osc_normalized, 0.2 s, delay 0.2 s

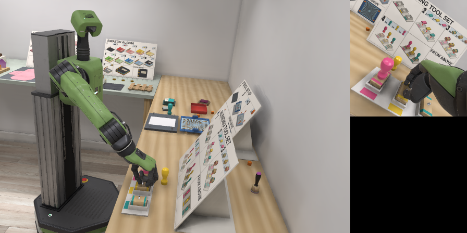R 574 -497 49, 0 4 -100, 98 21 1, 12, tips 16 34 123, 23 60 125, 6 60 124, -10 41 63. Base. Camera 850 -1332 675, -20 90 -39, 96 26 10

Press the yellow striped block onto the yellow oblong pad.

[0.008, -0.010, 0.094, 0.046, 0.006, 0.011, 0.56, 0.005, -0.013, 0.002, -0.001, 0.033, 0.000, -0.001, 0.032, 0.005, 0.000, 0.000, 0.000, 0.000, 0.000, 0.000]
